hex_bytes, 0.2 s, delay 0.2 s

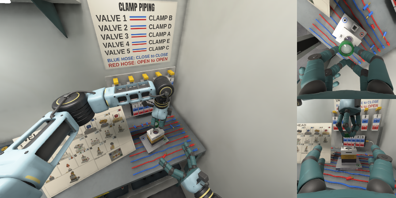R 112 467 204, -51 -7 86, 86 0 51, 112, tips 19 -66 131, 19 66 131, -19 66 131, -19 -66 131. L 54 428 332, 0 100 0, 40 0 92, 29, tips 19 22 130, 19 -23 131, -19 -5 130, -19 5 130. Base. Camera 1478, 0 62 78, 100 0 0

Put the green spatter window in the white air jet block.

8008008008008008000008008008008008008008008008008008008007FC81D834800800800DF5800800800800800800800800800800800800800800800
